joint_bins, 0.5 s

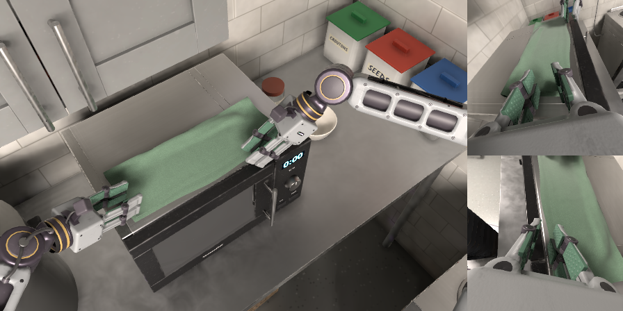R joints -46 116 55 101 140 -60 134, 592 -228 322, 22 67 -71, 94 -35 -4, 26. L joints 121 47 -120 94 -13 39 -71, 655 66 323, 23 -87 -43, -97 -24 -4, 34. Torso joints 375. Camera 158 106 1081, 49 -31 -81, -57 -82 -3

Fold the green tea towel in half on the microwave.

128 128 128 128 128 128 128 59 128 129 128 128 128 129 128 77 128
